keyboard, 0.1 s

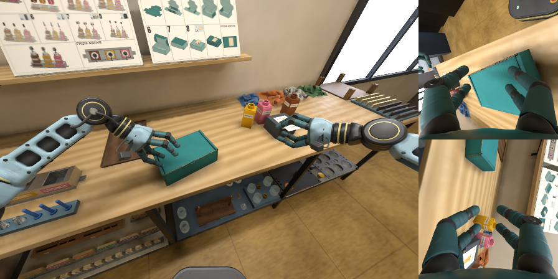R 259 313 382, -68 42 60, -32 -91 28, 27, tips 18 -22 131, 19 22 131, -19 21 131, -19 -21 131. L -140 356 308, 67 75 0, -75 67 0, 65, tips 19 41 131, 19 -40 131, -19 -40 131, -19 40 131. Base. Head 0 43. Camera 495, 0 68 73, 100 0 0

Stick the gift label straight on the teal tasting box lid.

L> x1 B 0 1 -0.2
